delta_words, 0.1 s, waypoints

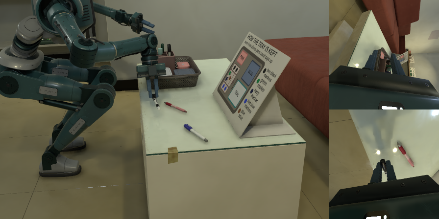R -63 531 1434, 7 96 -28, 98 -1 19, 14. L -85 407 2148, 85 30 -44, 5 -86 -51, 38. Base. Camera 988, -1 38 92, 100 4 0

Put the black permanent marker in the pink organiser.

R right 9 up 45 away 60 tipaway 13 cw 3 close 6 L down 1 tipaway 0 B500500500
